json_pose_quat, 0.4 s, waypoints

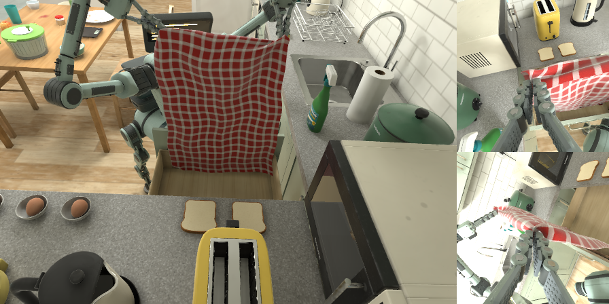R 292 -216 1327, 78 45 -43, -23 -43 -87, 2. L 559 66 1325, 54 -54 -65, -71 -70 -1, 2. Camera 1059 -709 1686, -47 53 -70, 70 71 6
{"right": {"position": [0.292, -0.216, 1.327], "rotation": [0.425, -0.781, 0.323, -0.324], "gripper": 0.002}, "left": {"position": [0.559, 0.066, 1.325], "rotation": [0.159, 0.837, -0.350, 0.389], "gripper": 0.002}}

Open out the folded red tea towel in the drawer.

{"right": {"position": [0.291, -0.218, 1.326], "rotation": [0.423, -0.782, 0.325, -0.322], "gripper": 0.005}, "left": {"position": [0.559, 0.066, 1.324], "rotation": [0.158, 0.838, -0.350, 0.387], "gripper": 0.000}}
